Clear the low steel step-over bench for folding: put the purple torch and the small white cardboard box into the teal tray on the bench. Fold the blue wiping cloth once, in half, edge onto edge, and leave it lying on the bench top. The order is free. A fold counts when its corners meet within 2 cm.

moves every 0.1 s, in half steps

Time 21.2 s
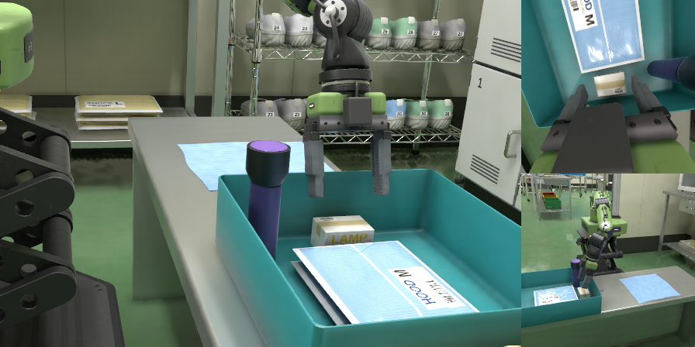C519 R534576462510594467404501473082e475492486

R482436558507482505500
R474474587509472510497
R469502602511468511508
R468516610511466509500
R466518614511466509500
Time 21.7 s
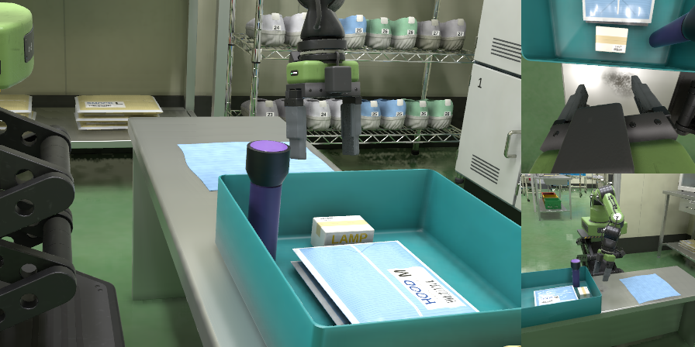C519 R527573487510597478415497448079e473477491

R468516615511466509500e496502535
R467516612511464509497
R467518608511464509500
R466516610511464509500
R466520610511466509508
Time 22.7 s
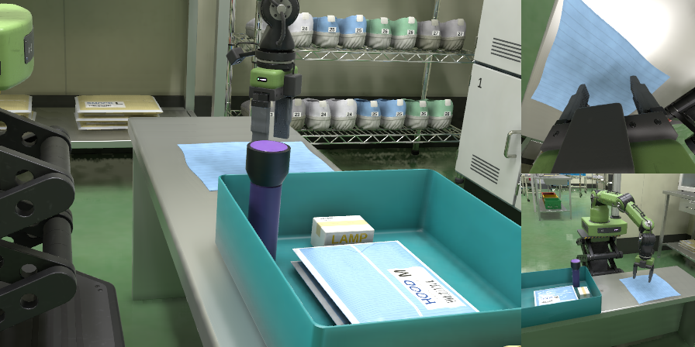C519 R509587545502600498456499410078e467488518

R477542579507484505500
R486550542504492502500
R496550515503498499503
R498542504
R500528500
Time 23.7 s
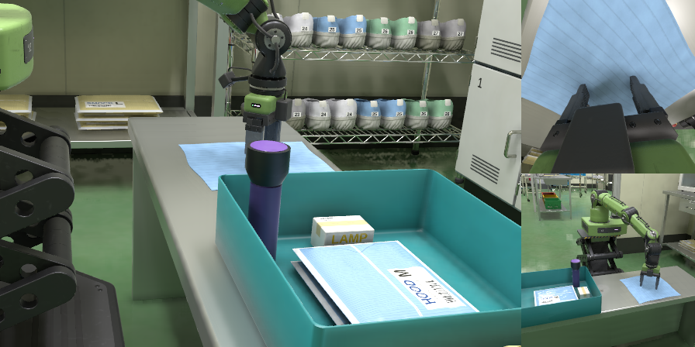C519 R507599554500600500462500408075e461507526

hold
hold
R494504478500482500500
R491504459500462500500
R491504444500450500500
R490506437500442500504
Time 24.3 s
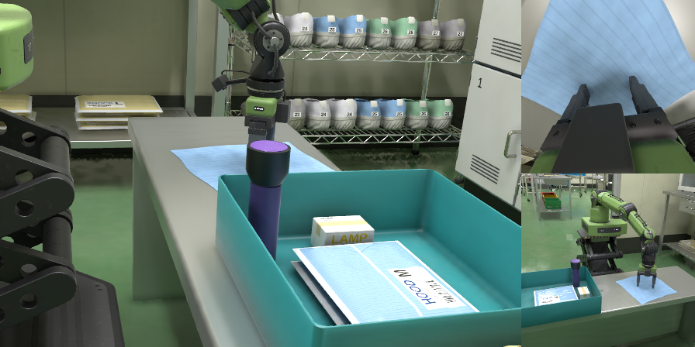C519 R506599548501600500484500401075e465500522

R491504435500438500500
R493504436499438502500
R499504436500438500500
R505504437500438500497
R512504437500438500500
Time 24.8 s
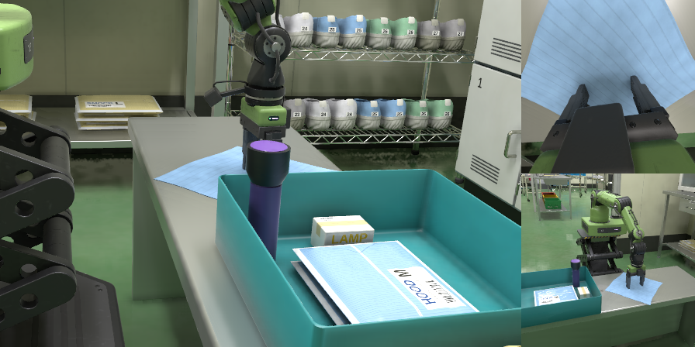C519 R506599534501600500535500406079e469491514

R517504440499438502500
R522506440500438500500
R525506441500438500500
R524506445500440500500
R521506450500448500500
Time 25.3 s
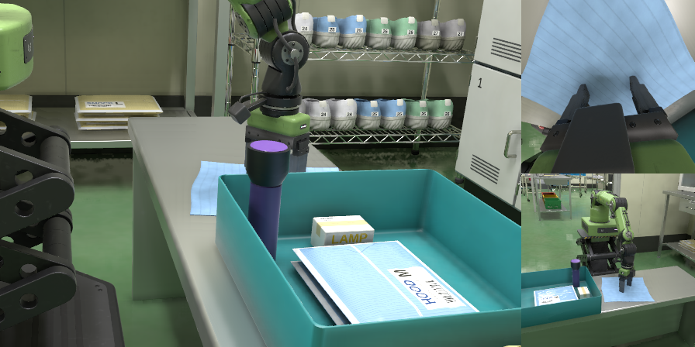C519 R513599518500600501583500444076e471492508

R517504451500466500500
R512504453500484500500
R512504453
R507500457
R500482474
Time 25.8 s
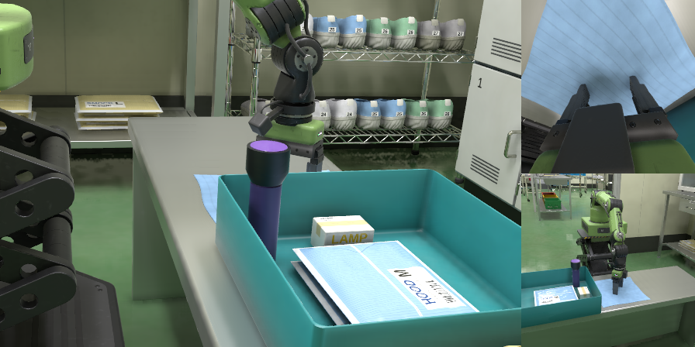C519 R517599507500600501591500459076e473493501

R489462495500500500497
R466460518498500499496
R441474536500500500508
R424484546500500500497
R416486549e481452540
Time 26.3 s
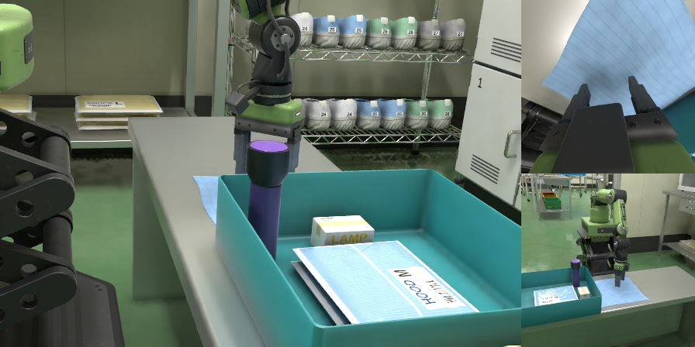C519 R506593513501600501591500459072e470480508

R413486550
R418488550
R431492540499500502497
R451494527
R475496513500500500497
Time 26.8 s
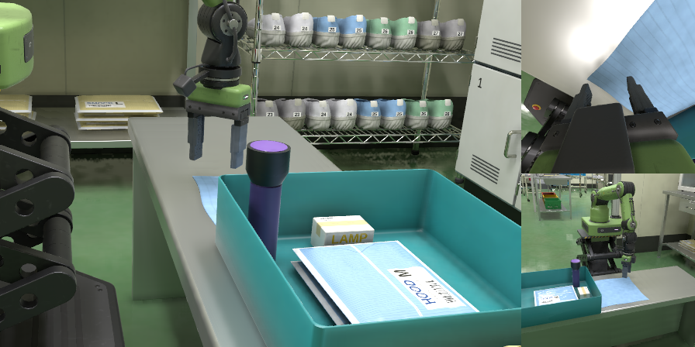C519 R488591524500600500591500459066e465471517

R489498504
R498498499502500501497
hold
R499496497500500500497
R498496499
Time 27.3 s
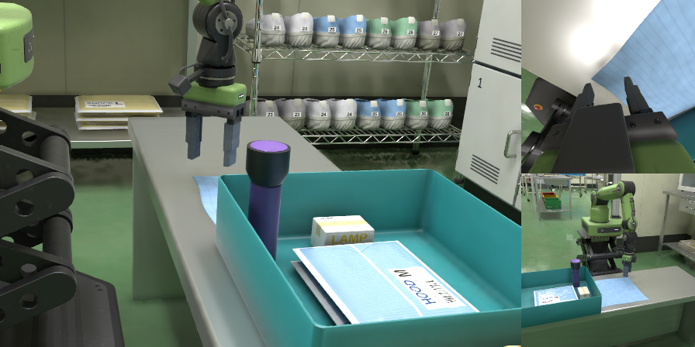C519 R486590525500600500591500459057e464471518

R500498500500500500497
hold
R498500499500500500496
R497516501
R498538504
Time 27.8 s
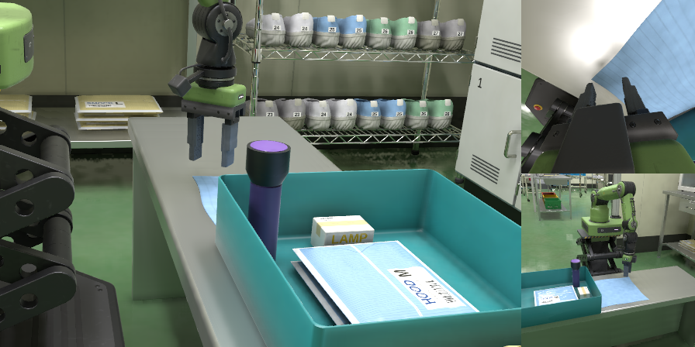C519 R485592525500600500591500459050e465472518

R500544504
R500538500500500500490
R502522496
R506506496500500500490
R508504492
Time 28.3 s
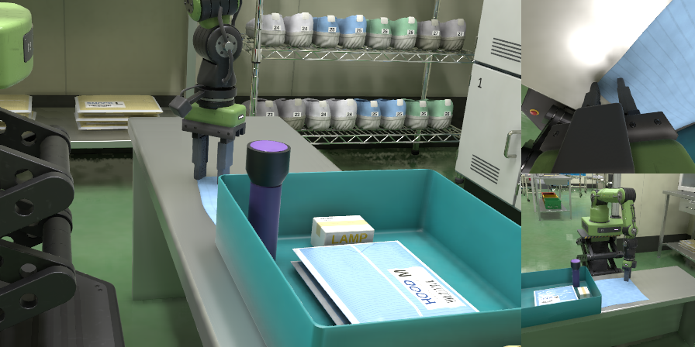C519 R486599526500600500591500459030e466479519

R508504492500500500490
R510504491
R509506493500500500490
R509506493
R507506494502502501494
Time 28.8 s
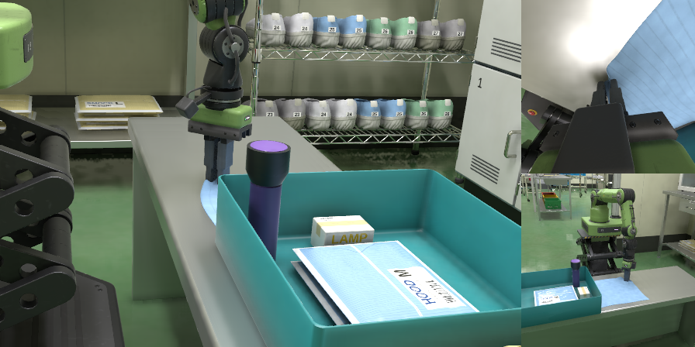C519 R489599524500600500591500459011e467480518

R509506493500502500495
R509506493500500500500
R507506494
R502506494
hold
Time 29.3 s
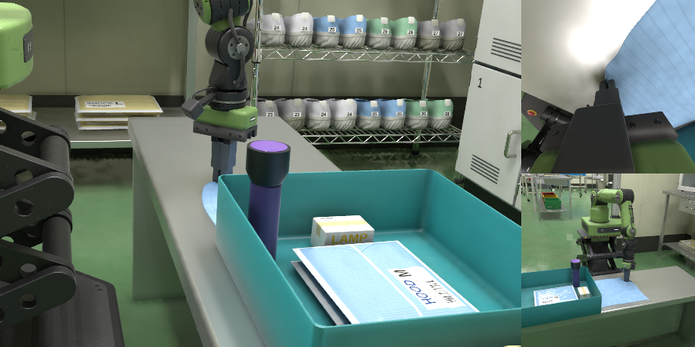C519 R491599524500600500591500458003e467481516

hold
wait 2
R513480490502488496500
R527454483505474493500
R543424477509462489500
R548414470513460486500
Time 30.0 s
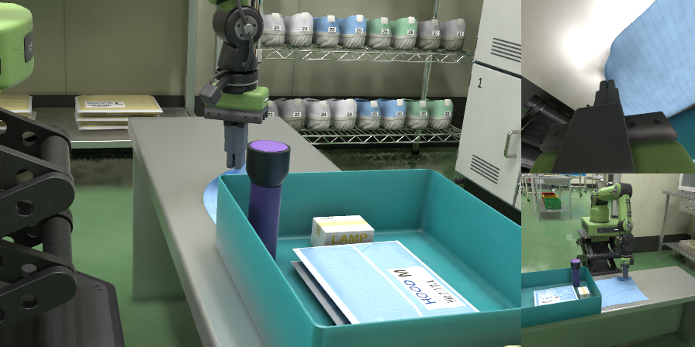C519 R498588520506600505597496478003e467473513

R548436464513474486500
R543468460514496488500
R541490455517528492500
R540498443519552497500
R534502441521568502500
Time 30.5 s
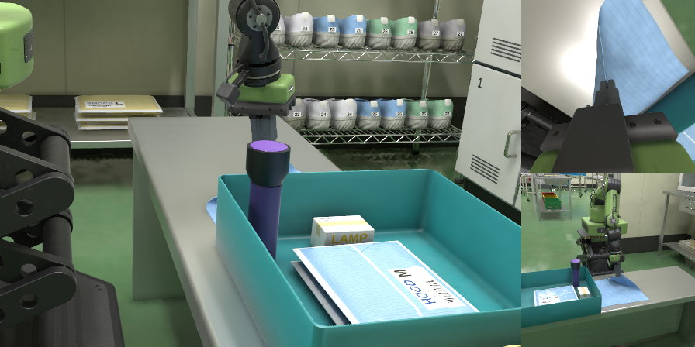C519 R509583508516597517591493459003e470468498

R529502443522576505500
R523502447517574507500
R515502450509570510500
R509502454500574511500
R506500455493578510500
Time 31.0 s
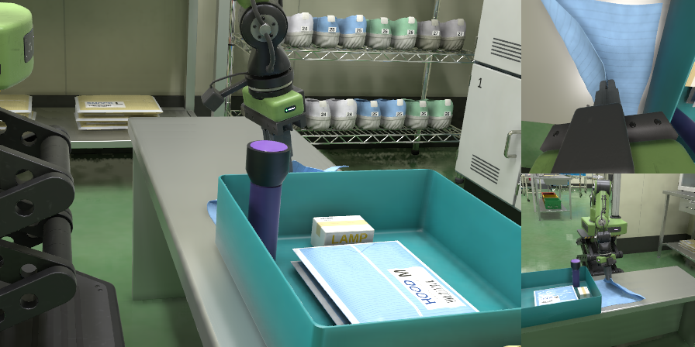C519 R513584494519597513543503410003e472470486

R505498457489574506500
R501498461486568503500
R500498474487552499500
R499498482490534498500
R498498488494518499500
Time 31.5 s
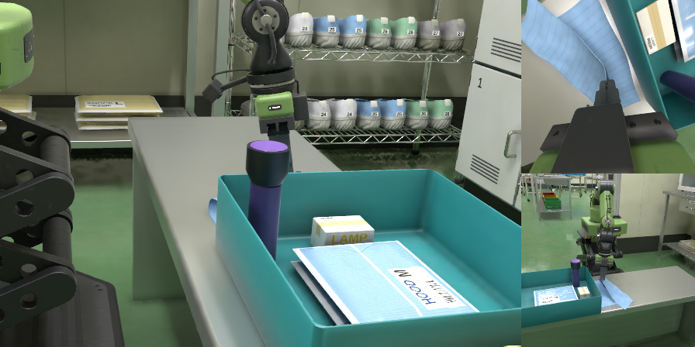C519 R514584487520598493496494400003e471470490

hold
hold
hold
hold
R498498495496518498500
R496500489492540494500
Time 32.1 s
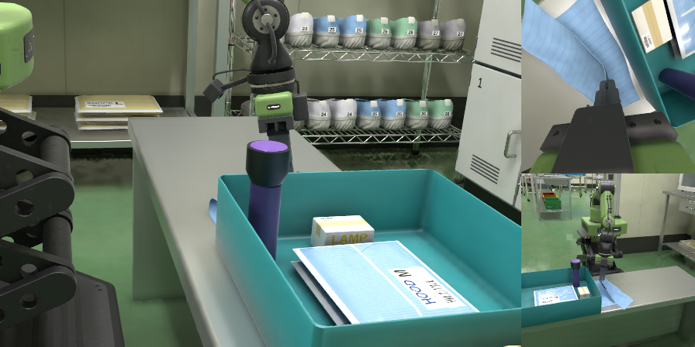C519 R514584486519598490490492401003e471470491

R491502485487562490500
R487504479483576484500
R484506476484570482500
R479512478489554485500
R466528479499532491500
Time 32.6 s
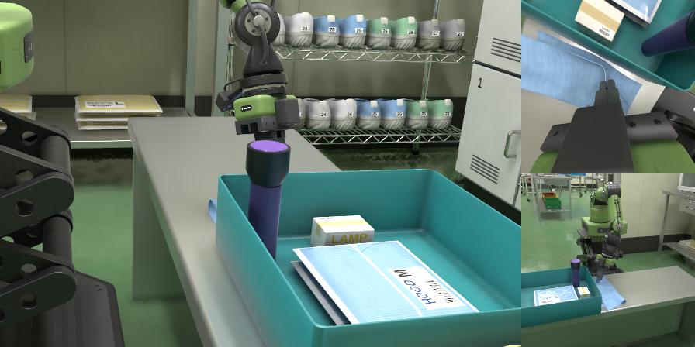C519 R510586482519593467436487424003e472474499

R454544480509512499500
R453550482514502502500
R460548487514500502500
R475528492510500502500
hold
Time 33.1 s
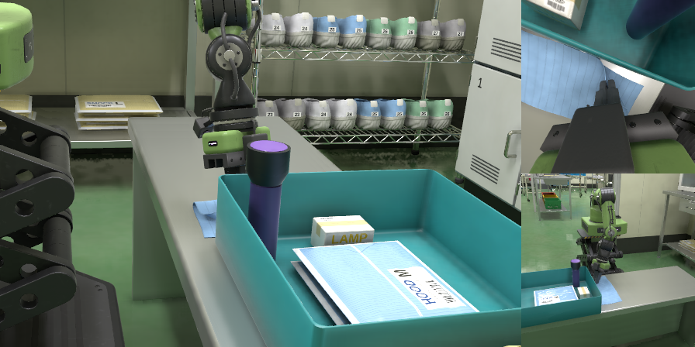C519 R500598478517595475432493427003e474480491

hold
hold
R493498510499496502500
R488496519498490504500
R487496525498488504500
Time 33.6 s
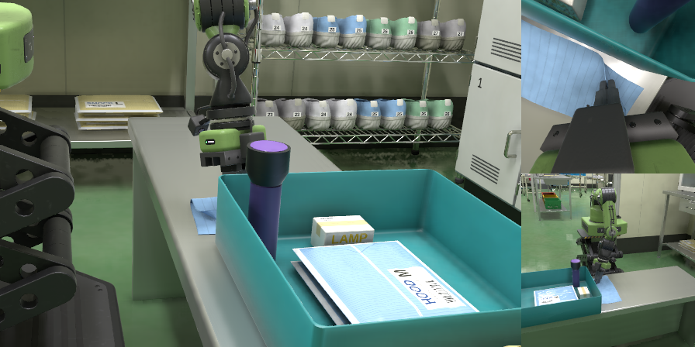C519 R499597480516596476435492424003e473479493

R489498521499490502500
R492498514
R497496503500498500500
hold
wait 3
R500500500
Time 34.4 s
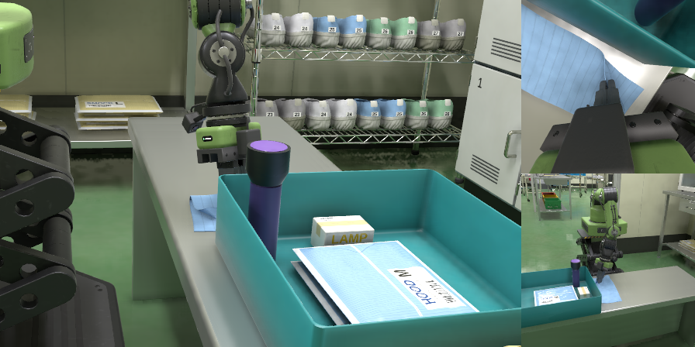C519 R498597483516596476438491422003e473479495

hold
hold
hold
R506480502501490494500
R512462507499478487500
R516444513498468480500
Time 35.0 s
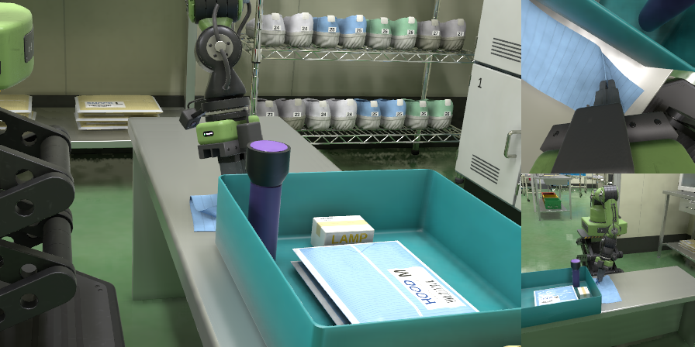C519 R499594483523595477444494417003e472475495

R518436519497462477500
R514444519498466480500
R506464516498478488500
R494496513499494502500
R481526514500510515500
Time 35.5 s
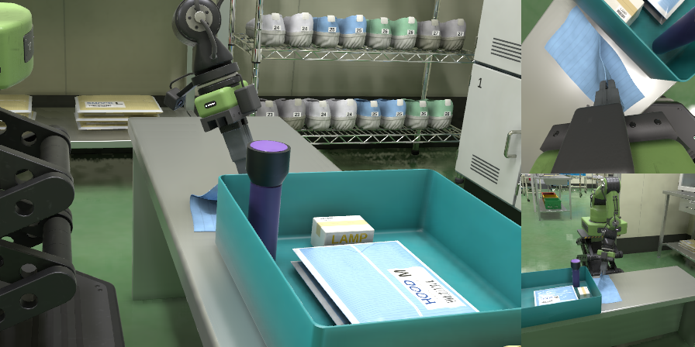C519 R501584488539591483464498407003e470467498

R470548515499520523500
R465554516499524528500
R467548512498522525500
R475532507498518519500
R485516504500510511500
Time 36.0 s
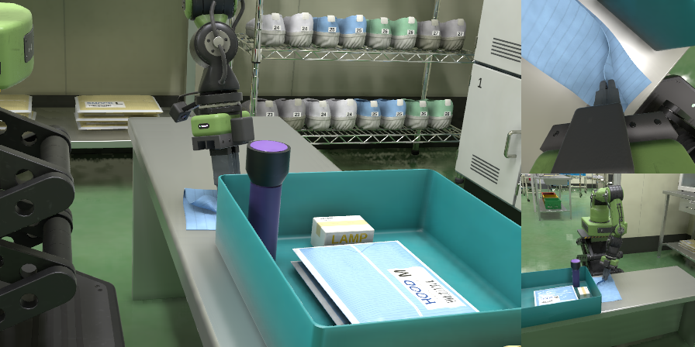C519 R494596491515596477449487415003e471477502

hold
hold
hold
hold
R509498504499492508500
R521500511497482518500
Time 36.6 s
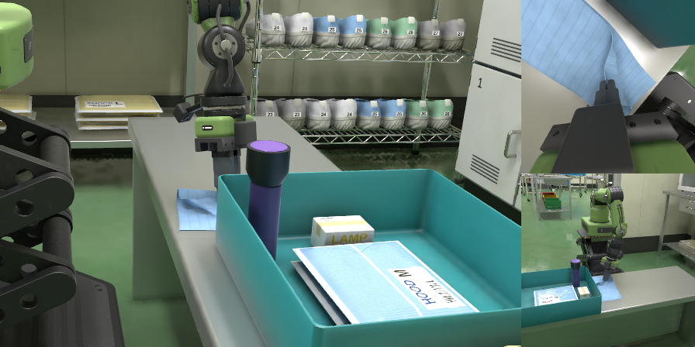C519 R495597492510597476452484414003e472478502

R533502519494472528500
R538502523495466533500
R536498522496470529500
R526496515497478523519
R514498508499488513500
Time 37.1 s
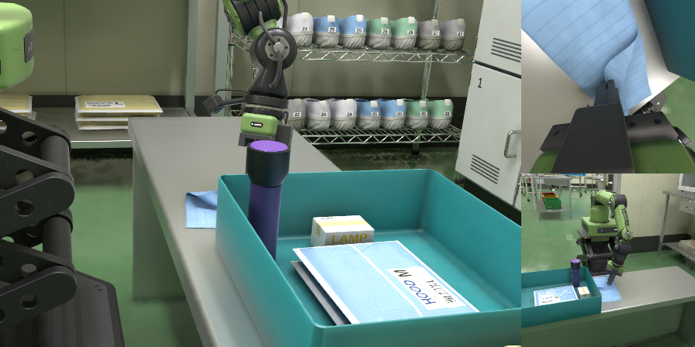C519 R503597497492596473480471406003e471488507

R504498502
hold
hold
hold
R498498495
R497494477493502501500
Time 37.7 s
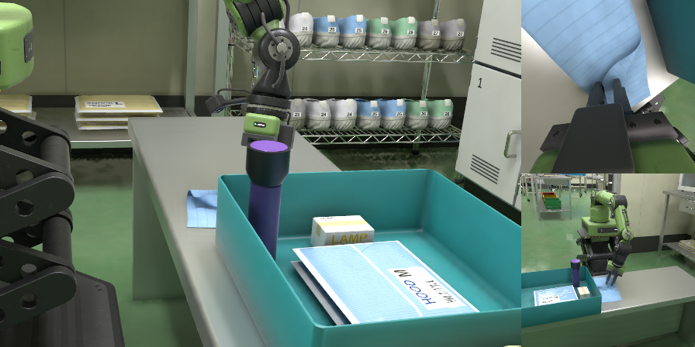C519 R503597497492596473481472406022e471489507

R493492456488504503500
R484492445484506502500
R474492443482506501500
R462494447481506498500
R452496454484506497500
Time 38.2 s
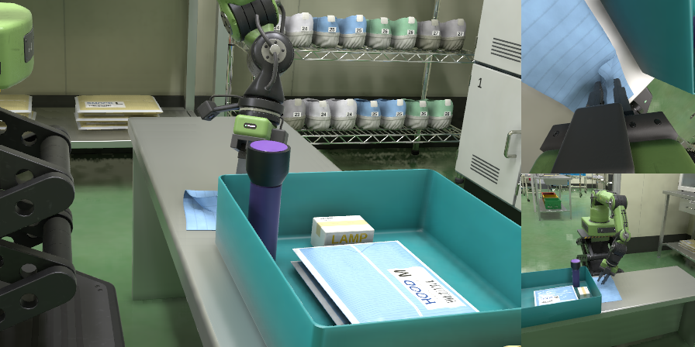C519 R498596484489591460477458412022e471488508

R455494463487504499500
R463490475492502499500
R474472485
R485450496
R493440506505502498500
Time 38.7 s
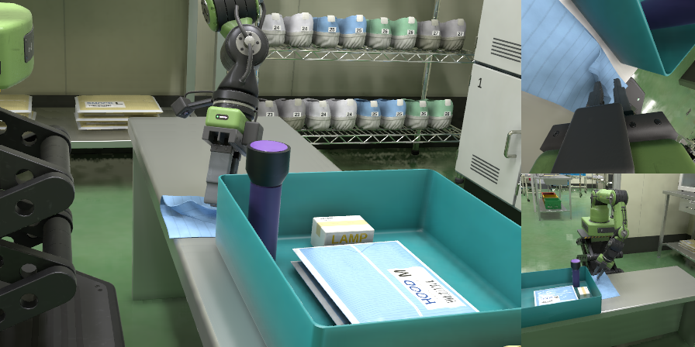C519 R490590478490588454474453416022e470480508

R497440516514502497500
R500448526524500495500
R501460533529500493500
R501476522520500493500
hold
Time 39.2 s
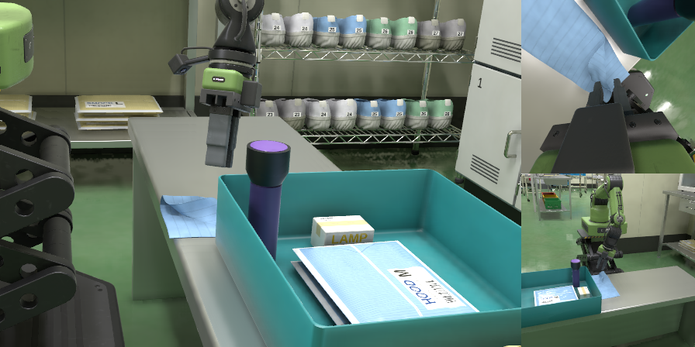C519 R490578485494595471472470409022e468464501

R499498502502500501500
hold
hold
R487512516506496501485
R475528533511492500500
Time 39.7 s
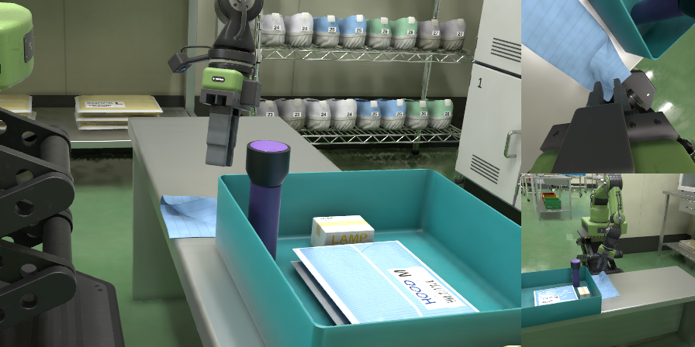C519 R489580486494596473473472408022e468464500

R469542543513490499500
R469552541512492498500
R479556524507496499500
R491552505
R497542497
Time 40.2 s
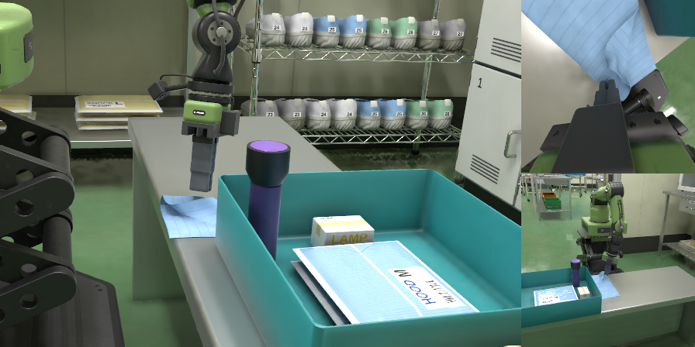C519 R483593494496598480478480405004e471473502

R498530495
R498522495
R498518495503500499511
R499508491
R498504488504500500524
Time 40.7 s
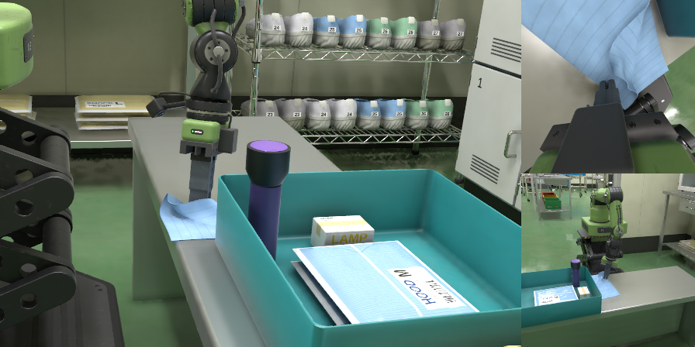C519 R483599493497598481478481404004e472478501

R501504487506500501500
R505504493507498499527
R510506498507500499500
R513508501506500501514
R515506500
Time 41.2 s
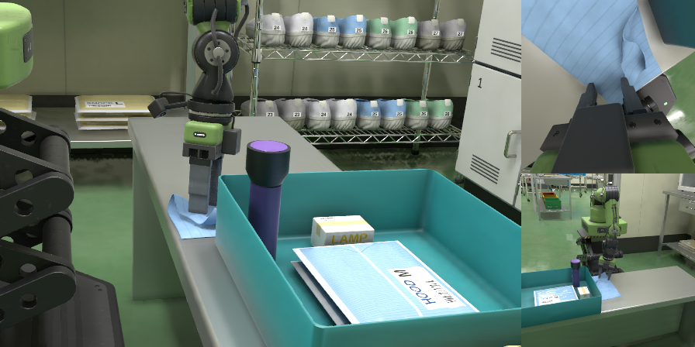C519 R485598491498599487478487403053e472477496

R515506500502500501513
R515506500502500501500
R515506500502500501514
R516506498502500501500
R515506500500500500513
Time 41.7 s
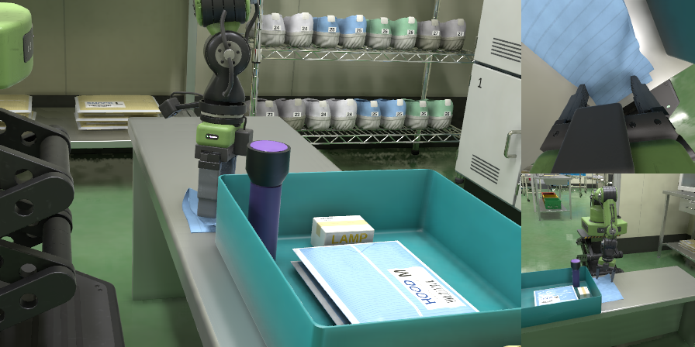C519 R489598491499600491478491403079e473478494

R511504496
R508506497499500502500
R504504495
R500502496
R498488495
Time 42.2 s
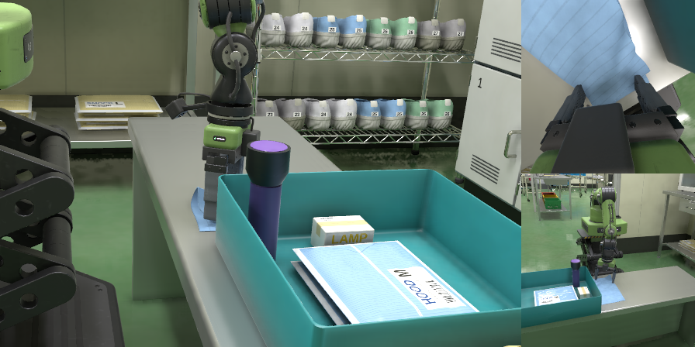C519 R492598491499600493478493403092e473478492

R497470492
R499448493
R497436497
R499428506
R506424518
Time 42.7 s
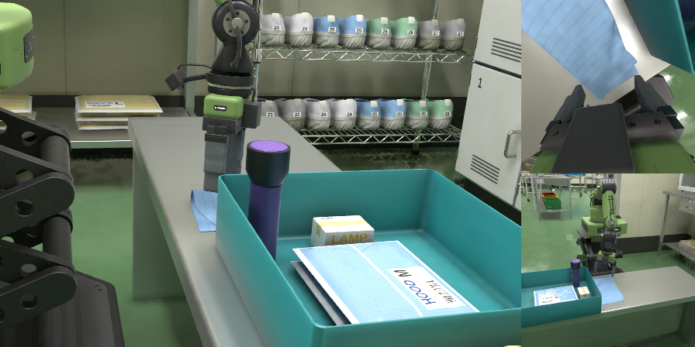C519 R492585491499600491478491403092e470466493

R510432528
R511446531
R507470520
R501490507
hold
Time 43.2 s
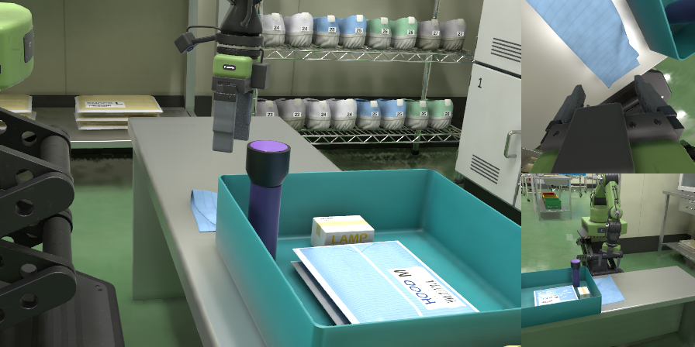C519 R494574496498600491478491403092e466458495

hold
R510502491500516500460
R522510483500538500460
R538520473497564501460
R548530464497582503500
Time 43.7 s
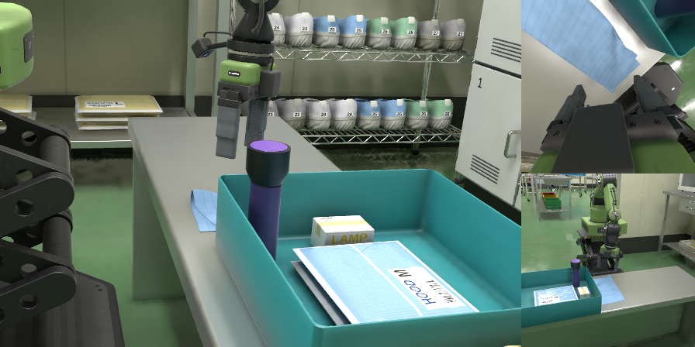C519 R498577493495599491453490412082e469463492

R555540458495592502460
R555546458493592501460
R545548465493580501460
R534552476493560501460
R519556486496532500473
